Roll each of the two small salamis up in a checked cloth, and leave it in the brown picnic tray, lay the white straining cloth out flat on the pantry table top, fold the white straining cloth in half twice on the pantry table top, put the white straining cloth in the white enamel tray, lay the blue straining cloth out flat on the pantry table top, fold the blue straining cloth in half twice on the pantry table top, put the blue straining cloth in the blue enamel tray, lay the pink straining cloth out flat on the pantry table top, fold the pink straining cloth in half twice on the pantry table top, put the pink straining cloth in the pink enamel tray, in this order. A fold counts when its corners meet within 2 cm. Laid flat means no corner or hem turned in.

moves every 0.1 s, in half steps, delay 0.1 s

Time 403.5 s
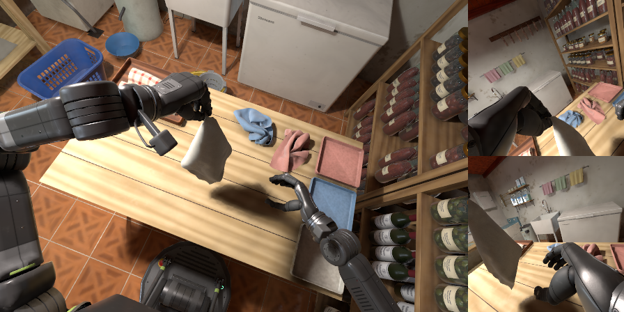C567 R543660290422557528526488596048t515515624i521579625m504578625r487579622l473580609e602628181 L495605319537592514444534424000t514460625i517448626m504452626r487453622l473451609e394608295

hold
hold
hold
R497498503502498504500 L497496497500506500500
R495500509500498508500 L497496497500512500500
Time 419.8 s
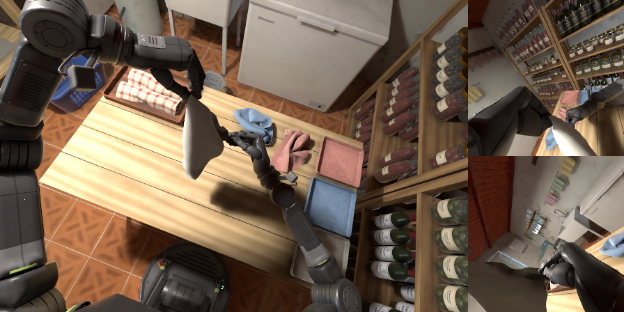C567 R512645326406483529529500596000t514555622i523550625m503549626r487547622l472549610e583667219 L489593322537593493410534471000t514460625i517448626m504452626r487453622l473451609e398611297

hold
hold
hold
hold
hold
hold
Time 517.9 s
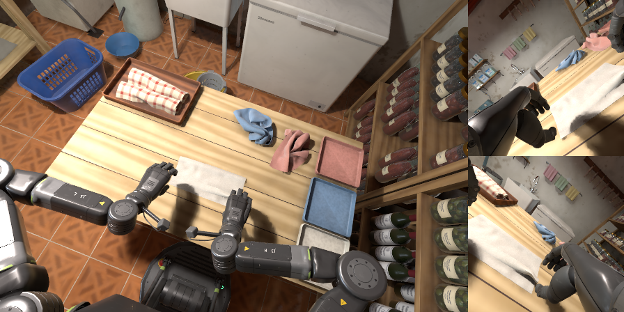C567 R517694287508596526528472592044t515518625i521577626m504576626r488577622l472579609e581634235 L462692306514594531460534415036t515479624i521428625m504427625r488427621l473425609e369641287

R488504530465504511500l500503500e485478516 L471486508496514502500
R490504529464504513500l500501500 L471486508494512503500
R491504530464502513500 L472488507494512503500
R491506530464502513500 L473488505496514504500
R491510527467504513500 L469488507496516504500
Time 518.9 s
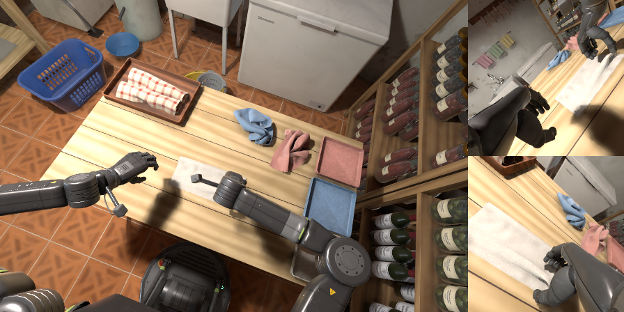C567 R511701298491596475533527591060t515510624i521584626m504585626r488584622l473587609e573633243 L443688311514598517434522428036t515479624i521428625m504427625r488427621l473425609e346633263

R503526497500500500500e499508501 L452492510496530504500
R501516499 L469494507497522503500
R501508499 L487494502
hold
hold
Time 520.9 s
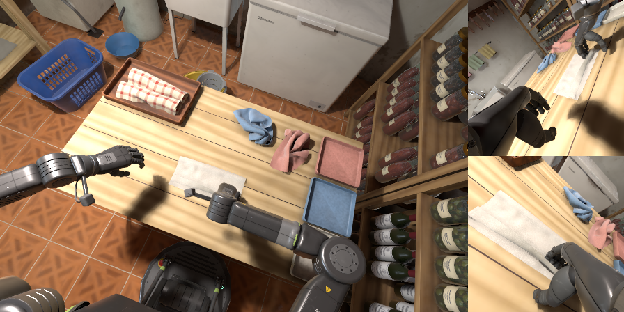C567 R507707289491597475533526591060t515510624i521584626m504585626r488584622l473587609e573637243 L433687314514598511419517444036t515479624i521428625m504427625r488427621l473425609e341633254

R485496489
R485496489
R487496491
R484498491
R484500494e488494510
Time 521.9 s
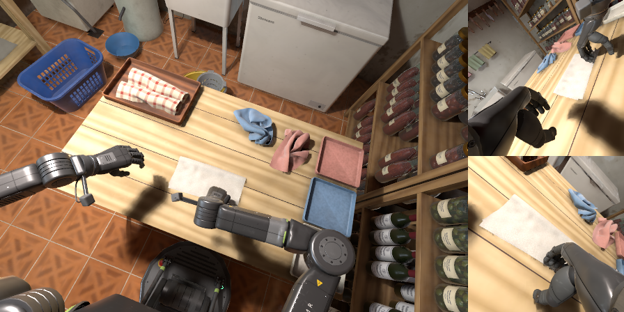C567 R498706286491596475533526591060t515510624i521584626m504585626r488584622l473587609e568636247 L433687314514598511419517444036t515479624i521428625m504427625r488427621l473425609e341633254

R487500496
hold
R497498497
hold
hold
hold
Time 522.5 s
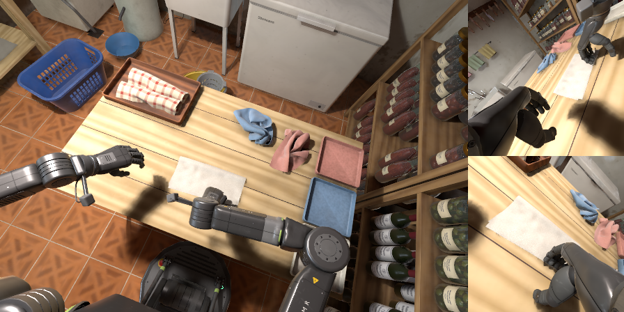C567 R495707286491596475533526591060t515510624i521584626m504585626r488584622l473587609e565637249 L433687314514598511419517444036t515479624i521428625m504427625r488427621l473425609e341633254

R510498501
R519498504
R528498505
R533498506
R534496507
R536496506
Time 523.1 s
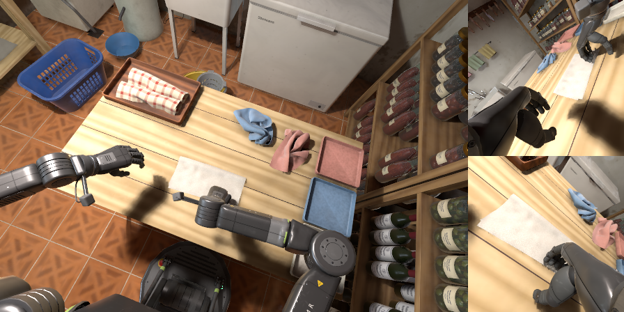C567 R500706287491596475533526591060t515510624i521584626m504585626r488584622l473587609e569637247 L433687314514598511419517444036t515479624i521428625m504427625r488427621l473425609e341633254

R534498501
R534500496
R535500492
R534500490e525490479
R535500492
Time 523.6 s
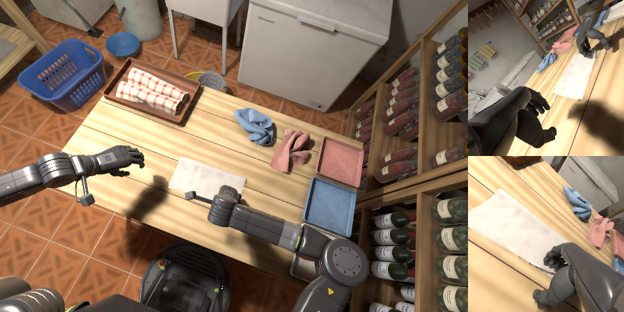C567 R509706287491596475533526591060t515510624i521584626m504585626r488584622l473587609e575636242 L433687314514598511419517444036t515479624i521428625m504427625r488427621l473425609e341633254

R534500490
R531502487
R525504485
R512504478
R500506473
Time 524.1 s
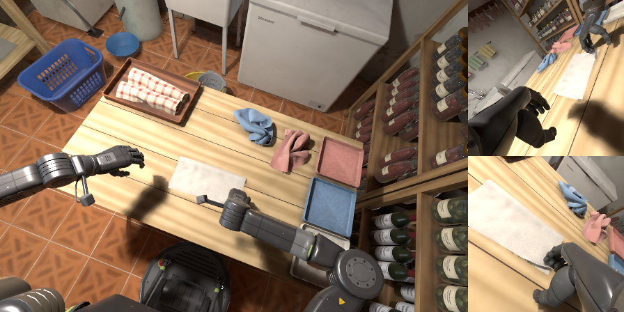C567 R516707285491596475533526591060t515510624i521584626m504585626r488584622l473587609e580636236 L433687314514598511419517444036t515479624i521428625m504427625r488427621l473425609e341633254

R495506476
R498506485
R501504493
hold
hold
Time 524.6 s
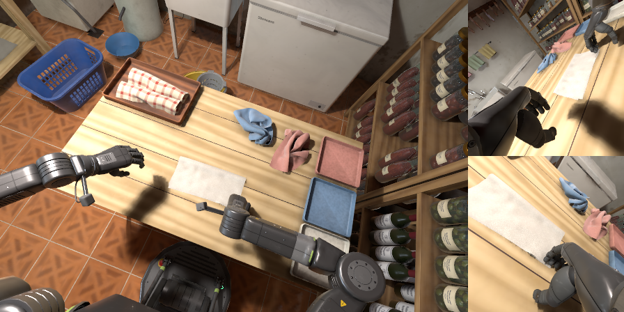C567 R516709281491597475533526591060t515510624i521584626m504585626r488584622l473587609e582637235 L433687314514598511419517444036t515479624i521428625m504427625r488427621l473425609e341633254

R500482497t500505500i500495500m500495500r500495500l500495500
R499464499500498500500i500490500
R491454510506488500500t500505500i500495500m500494500r500495500l500495500
R482458522508478500500t500504500i500495500m500494500r500495500l500495500
R474468531511472500500t500504500m500495500r500495500l500495500e488480513
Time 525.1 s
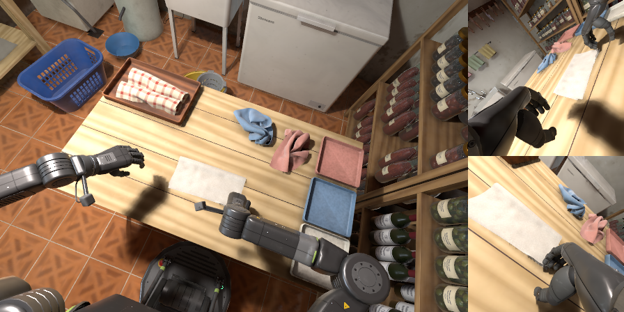C567 R514702282493597477528524593048t515514625i521577626m504579626r488579622l473581609e582634235 L433687314514598511419517444036t515479624i521428625m504427625r488427621l473425609e341633254

R473474535514468499500t500504500e489482512
R473476535516468501500i500497499m500498499
R475476536516468501500t501508499i500495499m500497499
R473476535516468501500t500501500i500501500m500499500
R473476535516468501500i500502500m500501500
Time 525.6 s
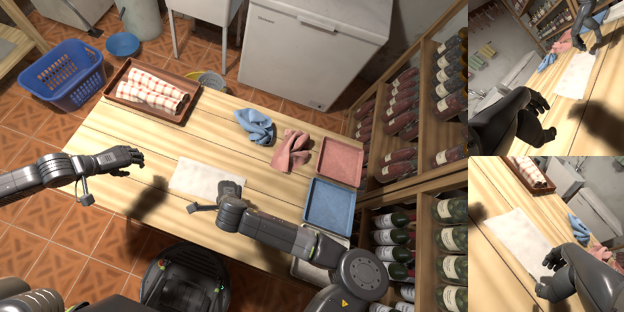C567 R508696291498599488501512599036t515521624i521571625m504573625r488575622l473577609e579630238 L433687314514598511419517444036t515479624i521428625m504427625r488427621l473425609e341633254

R474478534514468499500
R474478534514468499500i500501500
R481482526511474500500
R488486516507484501500
R496492507504492501500
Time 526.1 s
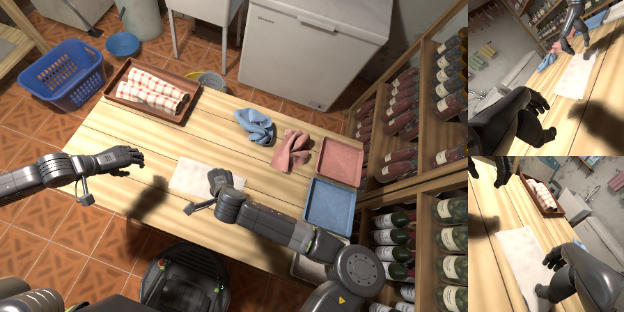C567 R501691300501600498476502597040t515520625i521575625m504575625r488575622l473577609e577629240 L433687314514598511419517444036t515479624i521428625m504427625r488427621l473425609e341633254

hold
hold
hold
R492502503500492500500t500499500i500501500m500501500r500501500l500501500
R482506511500482500500e491498510
R472510518500472500500e482498516
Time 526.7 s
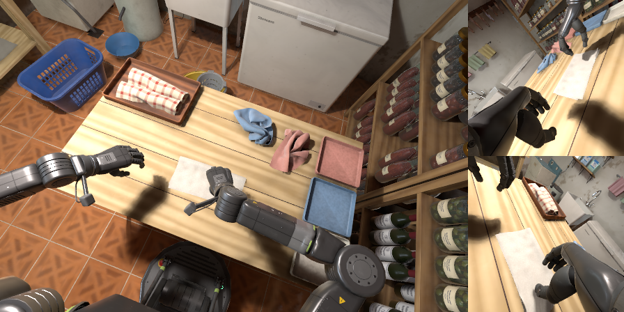C567 R501691301500600500473500596040t515520625i521575625m504575625r488575622l473577609e577629240 L433687314514598511419517444036t515479624i521428625m504427625r488427621l473425609e341633254

R468512522500468500500
R466510523500464500500
R466514523500464500500
R466510523501464501500
R464510521500464500500
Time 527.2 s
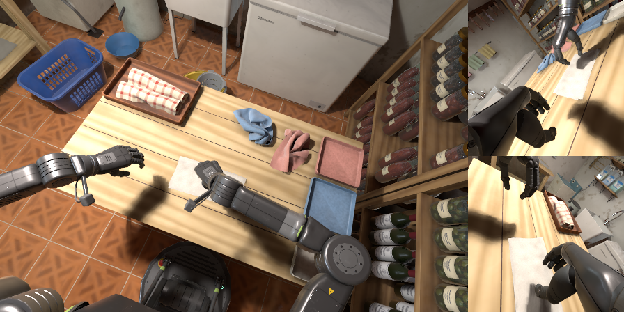C567 R492694307501600499446501584042t515519624i521575625m504576625r488576622l473578609e571630245 L433687314514598511419517444036t515479624i521428625m504427625r488427621l473425609e341633254

R464510521500464500500
R463512523500462500500
R466512523500462500500
R467510521500464500500
R467510521500464500500
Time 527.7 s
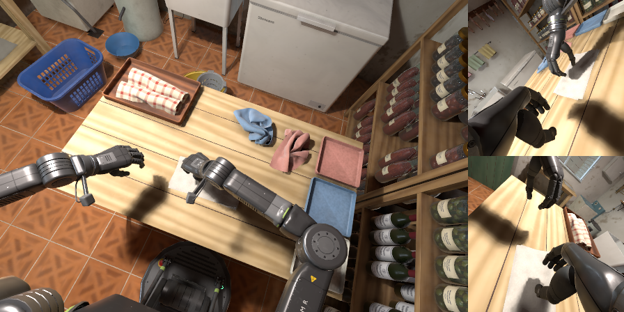C567 R482697313501600499422502562042t515519624i521575625m504576625r488576622l473578609e562635251 L433687314514598511419517444036t515479624i521428625m504427625r488427621l473425609e341633254

R464512521500464500500
R465516520500466500500
R468524517501472501500e447526519
R475538512501484501500
R485550508
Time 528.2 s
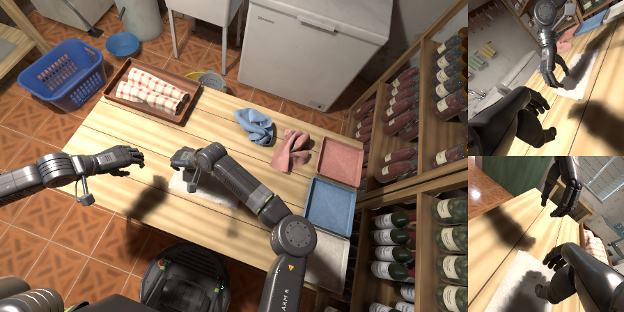C567 R473702319502600498407502536042t515519624i521575625m504576625r488576622l473578609e549643257 L433687314514598511419517444036t515479624i521428625m504427625r488427621l473425609e341633254

R493546502
R499532499
R501514499
hold
R503504497
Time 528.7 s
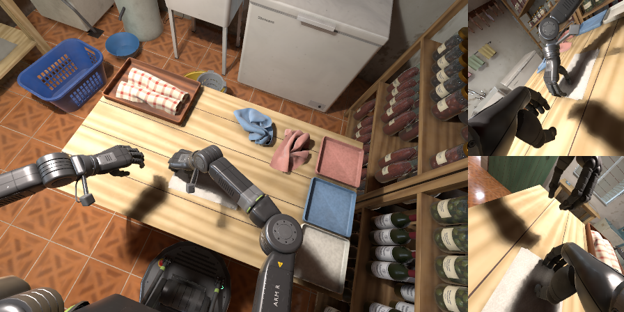C567 R471711320501600499406501534041t515519624i521575625m504575625r488576622l473578609e544649257 L433687314514598511419517444036t515479624i521428625m504427625r488427621l473425609e341633254

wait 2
Rt500506500i500496501m500496501r500494500l500494500
Rt500512500i500490501m500490501r500488500l500489500
Rt500512500i500489500m500489500r500487500l500488500
Rt500501500i500496500m500498500r500495499l500495500
Rt501508498i500494498m500498499r500496499l500495500
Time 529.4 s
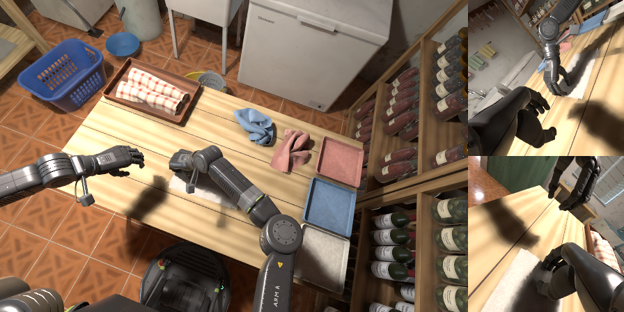C567 R470711320501600500406501534024t515528625i521568626m504567625r488565622l472568609e544649257 L433687314514598511419517444036t515479624i521428625m504427625r488427621l473425609e341633254

Rt501514496i500492498m500497499r500497500l500496500
Rt502519494i500489497m500495499
hold
Rm500497499r500498500l500499500
Ri500496499l500499500
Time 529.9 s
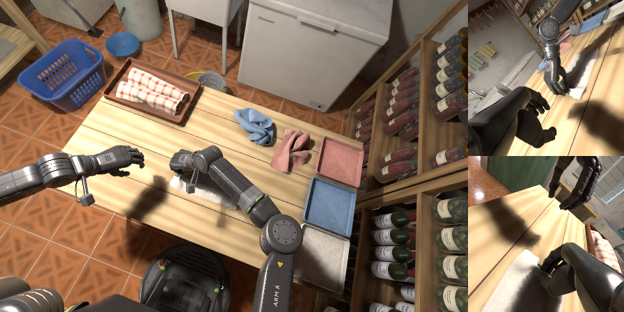C567 R471711320501600499406501534002t516543620i521559624m504562624r488561622l472562609e544649257 L433687314514598511419517444036t515479624i521428625m504427625r488427621l473425609e341633254

Rt501505499i500495499m500498500l500498500
Rr500499500
Rt501507498i499494499m500498500r500499500
Rt501508497i499493498m500497499r500498500l500498500
Rm500496499r500498500
Rt501509497
Ri500492498r500499500
Rr500499500l500499500
Rt501509496m501497499
Rt501510496i500491497m501496499r500498500l500499500
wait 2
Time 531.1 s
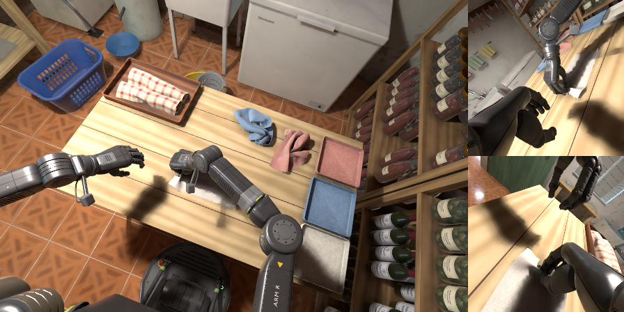C567 R471711320501600499406501534000t516543621i521558625m504559624r488556622l472558609e544649257 L433687314514598511419517444036t515479624i521428625m504427625r488427621l473425609e341633254

Rt501511496l500499500
hold
R503496497
R504486496500498500500m500496499
R506476497501498501500
R507468495502500504500i499490497r500499500
R510464495l500499500
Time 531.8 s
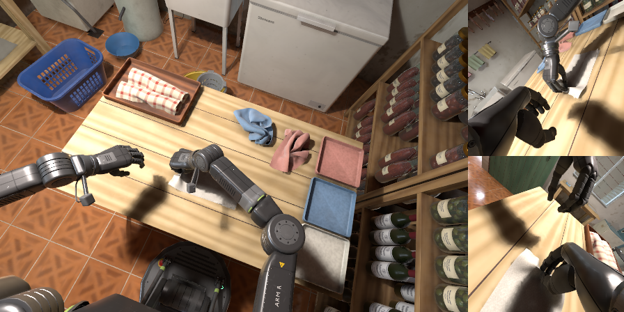C567 R471708320501600500406501534000t516544622i521558625m504559625r488555622l472557609e545648257 L433687314514598511419517444036t515479624i521428625m504427625r488427621l473425609e341633254

R510464495502500504500t501511495m500496498
R513464495503500506500t501512495e520482496
R512468492502500507500r500499500
R510472495
R508480497500500503500i499490496m500496499
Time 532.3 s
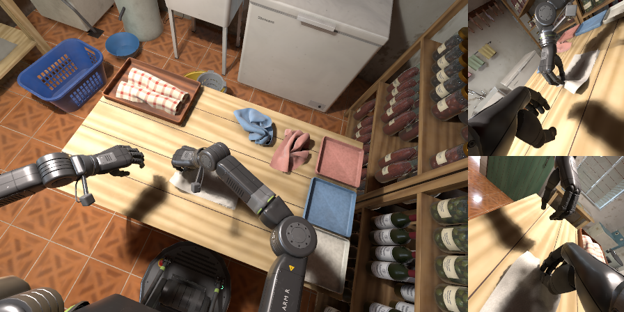C567 R473700319496600501406496534000t516543622i521558625m504558624r488554622l472556609e551645256 L433687314514598511419517444036t515479624i521428625m504427625r488427621l473425609e341633254

hold
hold
Rl501499500
Rt502513495
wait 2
Ri500489496m500495498
R503496497501500501500
